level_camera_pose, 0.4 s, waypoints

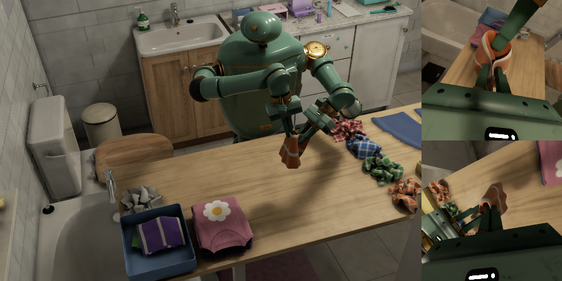R 206 920 1193, 21 96 -17, -97 18 -16, 2. L 246 961 1209, -73 59 -35, -43 0 90, 17. Base. Camera 1243, -4 62 79, 100 7 0
R551730548521596483403518484002 L561740552427559465457500590017 B500500500

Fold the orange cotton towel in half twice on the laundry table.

R552730548521596483403519484004 L561740552427559465457500590013
